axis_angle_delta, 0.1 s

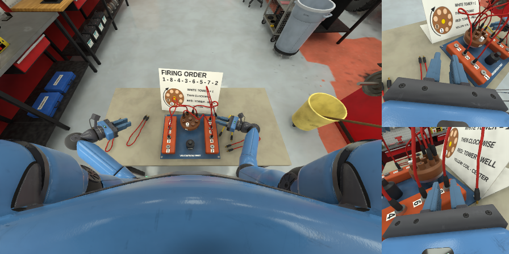R 525 -182 93, 41 89 -17, 91 -42 0, 23. L 431 349 224, 66 -61 -44, -68 -73 0, 23. Base. Head 0 63. Camera 94 0 832, 45 0 -89, 0 -100 0

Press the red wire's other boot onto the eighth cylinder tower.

right position: 0.0 0.0 0.0
left position: 0.0 0.0 0.0
base: 0.0 0.0 0.0
